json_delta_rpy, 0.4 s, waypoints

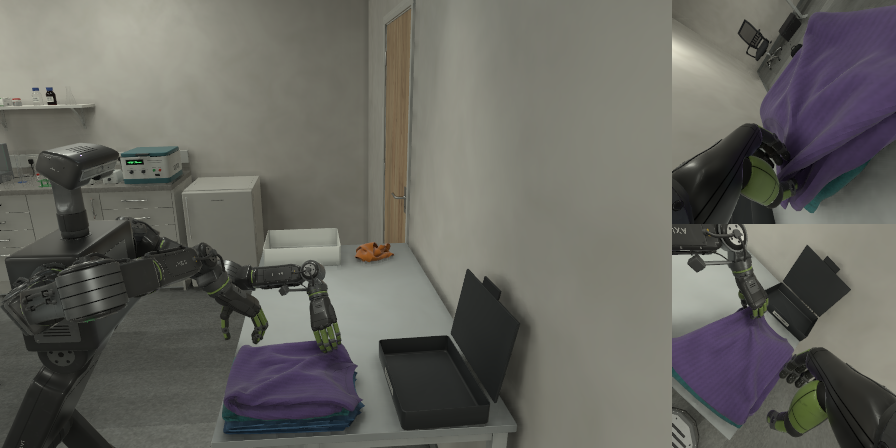R 430 -99 274, -14 -1 -99, 97 22 -14, 48, tips 15 15 125, 21 78 126, 4 78 125, -12 79 122, -27 81 109. L 630 122 100, 26 0 -97, 0 100 1, 26, tips 15 -26 124, 21 -68 125, 4 -67 125, -13 -68 122, -27 -70 109. Base. Camera 651 -1081 852, 1 95 -30, 100 -2 -2

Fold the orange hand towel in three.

{"right": {"position": {"x": 0.0, "y": -0.1, "z": 0.0}, "thumb": {"thumb_x": -0.2, "thumb_y": -0.3, "thumb_z": 0.0}, "index": {"index_x": 0.0, "index_y": -0.1, "index_z": 0.0}, "middle": {"middle_x": 0.0, "middle_y": 0.7, "middle_z": 0.1}, "ring": {"ring_x": 0.3, "ring_y": 0.2, "ring_z": 0.1}, "little": {"little_x": -0.3, "little_y": -0.4, "little_z": 0.2}}, "left": {"position": {"x": -6.5, "y": 1.9, "z": 31.0}, "rotation": {"roll": 0.1, "pitch": 0.8, "yaw": 1.0}, "thumb": {"thumb_x": 0.1, "thumb_y": 0.4, "thumb_z": 0.1}, "index": {"index_x": -0.1, "index_y": -0.4, "index_z": 0.1}, "middle": {"middle_x": 0.0, "middle_y": 0.1, "middle_z": 0.0}, "ring": {"ring_x": -0.1, "ring_y": 0.0, "ring_z": -0.2}, "little": {"little_x": 0.2, "little_y": 0.2, "little_z": 0.2}}}
